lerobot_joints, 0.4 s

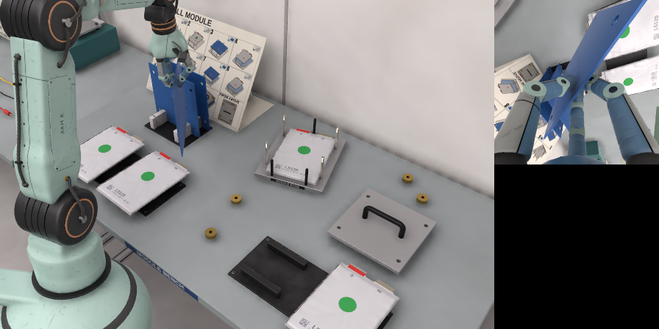R joints 16 5 96 0 70 -115, 418 -128 276, 1 -5 -100, -15 99 -5, 0, tips 0 -9 146, 5 4 146, -5 4 146. Torso joints 255. Base. Camera -670 -507 991, 74 13 -66, 16 -99 -2
{"j1.pos": 16.1, "j2.pos": 4.6, "j3.pos": 96.0, "j4.pos": -0.2, "j5.pos": 69.6, "j6.pos": -114.6, "grip.pos": 0, "thumb_x.pos": 0.0, "thumb_y.pos": -9.2, "thumb_z.pos": 146.4, "index_x.pos": 5.0, "index_y.pos": 3.6, "index_z.pos": 145.6, "middle_x.pos": -4.9, "middle_y.pos": 3.8, "middle_z.pos": 145.7, "t1.pos": 255.0, "forward.pos": 0.0, "left.pos": 0.0, "turn_left.pos": 0.0}

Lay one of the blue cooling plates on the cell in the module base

{"j1.pos": 24.2, "j2.pos": 3.8, "j3.pos": 96.2, "j4.pos": 1.7, "j5.pos": 71.7, "j6.pos": -79.8, "grip.pos": 19, "thumb_x.pos": 0.0, "thumb_y.pos": 14.6, "thumb_z.pos": 130.9, "index_x.pos": -22.6, "index_y.pos": -13.1, "index_z.pos": 121.5, "middle_x.pos": 21.3, "middle_y.pos": -12.9, "middle_z.pos": 121.6, "t1.pos": 255.1, "forward.pos": -0.2, "left.pos": -0.1, "turn_left.pos": 0.0}
